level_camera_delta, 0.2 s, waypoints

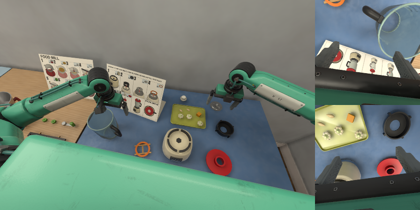R 330 527 376, 0 100 0, 96 0 -29, 110. L -212 520 332, 0 100 0, -98 0 20, 110. Base. Head 12 54. Camera 1569, 0 82 58, 100 0 0

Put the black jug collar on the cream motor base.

R541531487501503500500 L500500500 B500500500 E501500
